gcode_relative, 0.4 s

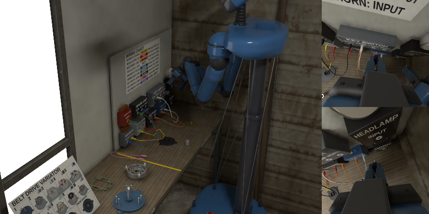R 523 -282 215, 49 8 -87, -14 -98 -17, 10. L 535 -119 312, 60 0 -80, 0 -100 0, 11. Base. Camera -502 2209 1256, 39 -82 -41, -90 -43 1

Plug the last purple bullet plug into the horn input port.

T1 G91 G1 X8.7 Y-25.3 Z-47.5 A-8.4 B0.2 C7.2 S0.0
T2 G91 G1 X3.1 Y-20.9 Z-39.9 A0.1 B2.9 C0.3 S0.0
